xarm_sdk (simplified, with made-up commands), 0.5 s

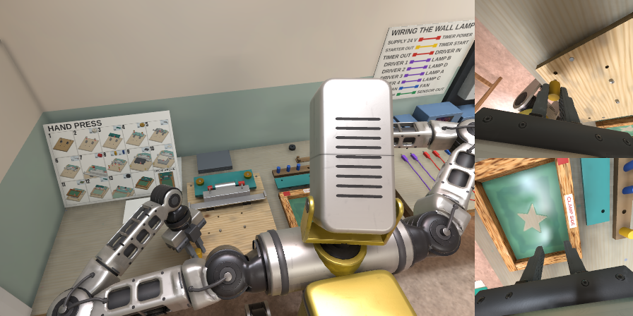R 354 -177 92, 0 0 -100, 100 0 0, 36. L 203 292 72, -24 -25 -94, 71 -71 0, 19. Base. Camera -216 229 814, 72 -10 -68, -17 -99 -3
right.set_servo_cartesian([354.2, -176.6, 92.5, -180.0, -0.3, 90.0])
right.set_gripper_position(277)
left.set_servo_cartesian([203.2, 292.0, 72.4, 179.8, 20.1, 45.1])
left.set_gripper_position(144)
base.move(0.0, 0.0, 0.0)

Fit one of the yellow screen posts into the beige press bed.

left.set_servo_cartesian([204.0, 295.5, 57.5, 180.0, 23.7, 45.2])
left.set_gripper_position(77)
base.move(0.0, 0.1, 0.0)
